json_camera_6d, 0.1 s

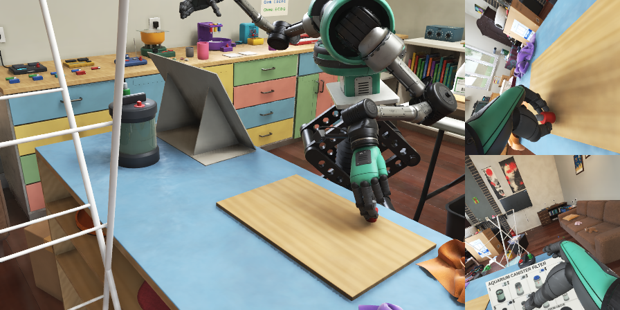R -106 -483 1469, 7 80 -59, -98 -5 -19, 96, tips 15 -12 123, 21 106 124, 4 106 125, -13 107 122, -28 104 102. L 308 122 969, 34 91 24, 37 -36 86, 20, tips 15 -26 125, 24 -60 126, 6 -61 126, -10 -40 66, -21 -39 59. Base. Camera 526, 1 -92 -39
{"right": {"position": [-0.106, -0.483, 1.469], "rotation": [0.187, -0.591, -0.785, -0.980, -0.053, -0.193], "gripper": 0.096, "thumb": [0.015, -0.012, 0.123], "index": [0.021, 0.106, 0.124], "middle": [0.004, 0.106, 0.125], "ring": [-0.013, 0.107, 0.122], "little": [-0.028, 0.104, 0.102]}, "left": {"position": [0.308, 0.122, 0.969], "rotation": [-0.864, 0.204, 0.461, 0.372, -0.360, 0.856], "gripper": 0.020, "thumb": [0.015, -0.026, 0.125], "index": [0.024, -0.060, 0.126], "middle": [0.006, -0.061, 0.126], "ring": [-0.010, -0.040, 0.066], "little": [-0.021, -0.039, 0.059]}, "base": [0.000, 0.000, 0.000]}

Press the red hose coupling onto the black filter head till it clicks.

{"right": {"position": [-0.106, -0.483, 1.469], "rotation": [0.187, -0.591, -0.785, -0.980, -0.053, -0.193], "gripper": 0.096, "thumb": [0.015, -0.012, 0.123], "index": [0.021, 0.106, 0.124], "middle": [0.004, 0.106, 0.125], "ring": [-0.013, 0.107, 0.122], "little": [-0.028, 0.104, 0.102]}, "left": {"position": [0.307, 0.121, 0.968], "rotation": [-0.864, 0.204, 0.461, 0.372, -0.361, 0.855], "gripper": 0.005, "thumb": [0.016, -0.032, 0.123], "index": [0.023, -0.056, 0.125], "middle": [0.006, -0.059, 0.126], "ring": [-0.010, -0.040, 0.065], "little": [-0.021, -0.039, 0.059]}, "base": [0.000, 0.000, 0.000]}
